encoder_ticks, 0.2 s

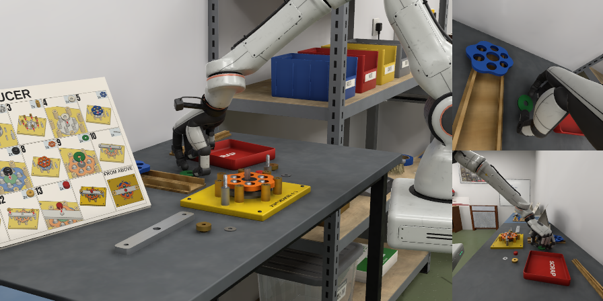R joints -5 22 109 -64 42 81, 671 -34 0, 0 0 -100, 70 -72 0, 26, tips 23 32 155, 24 96 156, 9 64 89, -15 61 80, -32 59 73. Torso joints 450. Base. Camera 159 1693 501, 23 -94 -24, -97 -24 0
1988,2302,3286,1324,2524,2965,26,23,32,155,24,96,156,9,64,89,-15,61,80,-32,59,73,450,0,0,2048

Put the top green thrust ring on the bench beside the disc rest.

1988,2293,3283,1336,2532,2946,32,22,28,157,23,102,157,9,63,93,-15,60,82,-31,58,75,450,0,0,2048
